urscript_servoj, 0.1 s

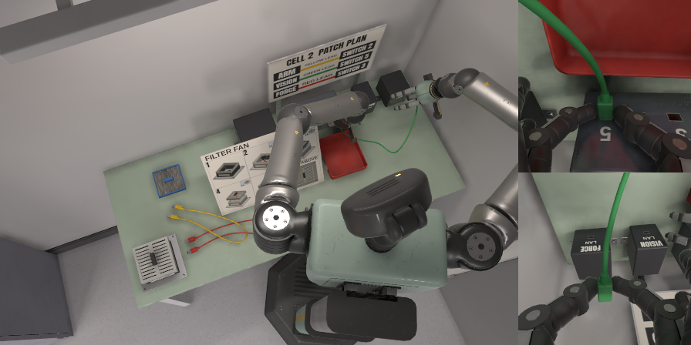R joints 101 41 -115 91 -50 -1 24, 672 -214 237, 36 19 -91, -44 90 1, 8, tips 0 -14 144, 23 78 145, 0 12 146, -23 79 145. L joints 78 1 -114 60 -60 -17 83, 633 30 51, 30 10 -95, -36 93 -1, 14, tips 0 17 144, 23 -78 145, 0 -15 145, -23 -78 145. Torso joints 869. Base. Camera -150 218 1620, 33 6 -94, 10 -99 -3
servoj([1.7634, 0.7225, -2.0080, 1.5832, -0.8695, -0.0229, 0.4199]) # right
rq_move(239) # right
set_thumb([0.000, -0.014, 0.144]) # right
set_index([0.023, 0.078, 0.145]) # right
set_middle([0.000, 0.012, 0.146]) # right
set_ring([-0.023, 0.079, 0.145]) # right
servoj([1.3637, 0.0192, -1.9982, 1.0500, -1.0420, -0.2961, 1.4434]) # left
rq_move(226) # left
set_thumb([0.000, 0.017, 0.144]) # left
set_index([0.023, -0.078, 0.145]) # left
set_middle([0.000, -0.015, 0.145]) # left
set_ring([-0.023, -0.078, 0.145]) # left
set_torso([0.869])
set_base([0.000, 0.000, 0.0000])

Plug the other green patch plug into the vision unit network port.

rq_move(255) # right
set_thumb([0.000, 0.006, 0.134]) # right
set_middle([0.000, -0.018, 0.128]) # right
rq_move(220) # left
set_thumb([0.000, 0.018, 0.144]) # left
set_middle([0.000, -0.016, 0.145]) # left
